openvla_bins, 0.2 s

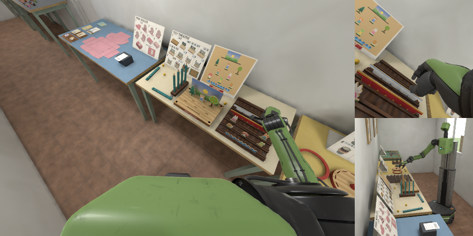R 515 -3 710, 24 31 92, 59 -80 12, 17, tips 16 43 123, 21 78 125, 4 74 125, -9 33 67. Base. Camera 1591, 0 -51 -86

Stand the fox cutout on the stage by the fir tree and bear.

143 152 138 129 122 114 47 128 128 128 128 128 128 128 128 128 128 128 128 128 128 128
